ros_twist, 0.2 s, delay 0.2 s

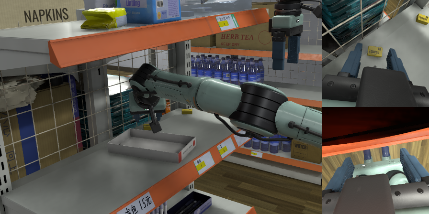R 294 -41 199, 0 0 -100, 0 -100 0, 94. L 625 152 48, 51 -57 -65, -75 -67 0, 51. Camera -71 955 395, 60 -75 -29, -79 -61 -5

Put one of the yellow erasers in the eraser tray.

right_twist: {linear: {x: 0.000, y: 0.000, z: 0.000}, angular: {x: 0.00, y: 0.00, z: 0.00}}
right_gripper: {position: 0.094}
left_twist: {linear: {x: 0.004, y: -0.004, z: 0.000}, angular: {x: 0.00, y: 0.00, z: 0.00}}
left_gripper: {position: 0.051}
